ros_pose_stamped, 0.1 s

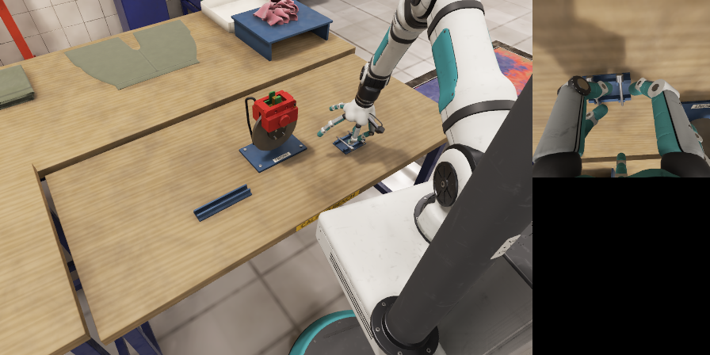R 639 -151 78, 17 6 -98, 67 73 16, 158, tips 0 -35 146, 31 -10 147, 65 91 133, -68 95 130, -29 -10 146. Base. Camera -167 412 892, 64 -20 -74, -32 -95 -2
pose: {position: {x: 0.6389, y: -0.1506, z: 0.0776}, orientation: {x: 0.366, y: 0.926, z: 0.057, w: 0.067}}
gripper: {position: 0.1581}
thumb: {thumb_x: 0.0000, thumb_y: -0.0347, thumb_z: 0.1465}
index: {index_x: 0.0306, index_y: -0.0101, index_z: 0.1473}
middle: {middle_x: 0.0654, middle_y: 0.0908, middle_z: 0.1326}
ring: {ring_x: -0.0685, ring_y: 0.0946, ring_z: 0.1298}
little: {little_x: -0.0291, little_y: -0.0096, little_z: 0.1464}
base: {forward: 0.0000, left: 0.0000, turn_left: 0.000}

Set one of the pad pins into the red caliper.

pose: {position: {x: 0.6354, y: -0.1515, z: 0.0747}, orientation: {x: 0.415, y: 0.905, z: 0.067, w: 0.066}}
gripper: {position: 0.1577}
thumb: {thumb_x: 0.0000, thumb_y: -0.0351, thumb_z: 0.1464}
index: {index_x: 0.0291, index_y: -0.0098, index_z: 0.1467}
middle: {middle_x: 0.0683, middle_y: 0.0936, middle_z: 0.1297}
ring: {ring_x: -0.0686, ring_y: 0.0949, ring_z: 0.1295}
little: {little_x: -0.0290, little_y: -0.0097, little_z: 0.1465}
